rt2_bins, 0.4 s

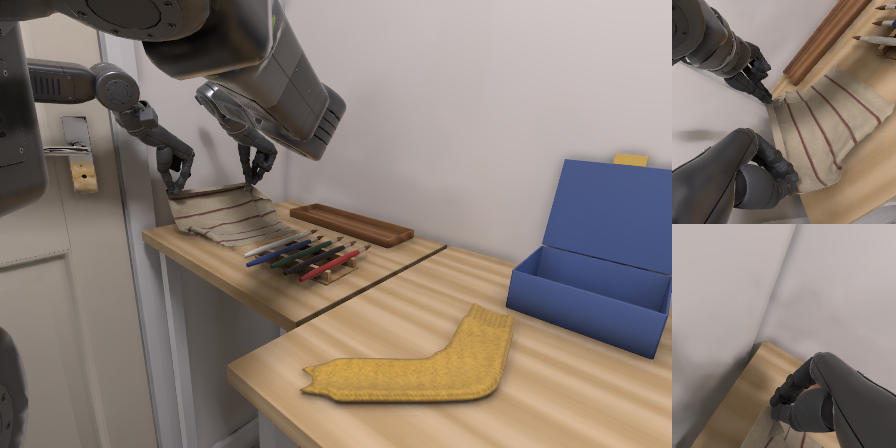R 677 -290 101, 18 12 -98, 57 -82 1, 0, tips 15 39 126, 24 49 125, 8 49 127, -10 43 56, -22 42 51. L 592 -126 97, 17 14 -98, -57 82 2, 0, tips 16 -44 124, 24 -50 125, 7 -48 126, -10 -43 56, -22 -42 51. Base. Camera -242 -285 273, 93 -22 -30, -22 -97 3

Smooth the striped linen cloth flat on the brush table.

0 137 131 181 136 115 128 255 128 128 128 128 128 128 128 128 128 128 128 128 128 128 128 127 127 181 137 116 127 255 128 128 128 128 128 128 128 128 128 128 128 128 128 128 128 128 128 128
